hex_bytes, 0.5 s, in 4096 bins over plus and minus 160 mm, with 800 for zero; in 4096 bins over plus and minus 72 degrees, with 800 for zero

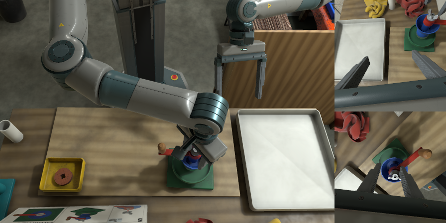R 95 745 272, 0 100 1, -62 -1 79, 52. L 240 723 463, 9 81 -59, -99 0 -15, 116. Base. Camera 958, 2 87 49, 100 -2 0

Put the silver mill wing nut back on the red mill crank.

5AB7CF7F77F980873598580180280180080080018C800800800
